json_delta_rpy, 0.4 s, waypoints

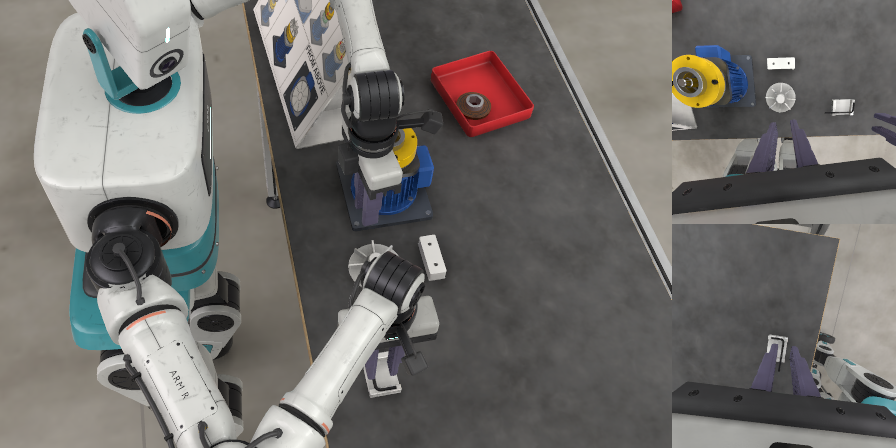R 380 -299 124, 1 0 -100, -99 -10 -1, 22. L 379 -65 204, 0 0 -100, 22 -97 0, 24. Base. Camera 256 -760 1212, 6 55 -83, 100 -9 1

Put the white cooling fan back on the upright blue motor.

{"right": {"position": {"x": 0.5, "y": -8.9, "z": 6.4}, "rotation": {"roll": 0.2, "pitch": 0.4, "yaw": 0.0}}, "left": {"position": {"x": 21.5, "y": 7.1, "z": -92.5}, "rotation": {"roll": -0.1, "pitch": -0.2, "yaw": -0.2}, "grip": 0.44}}
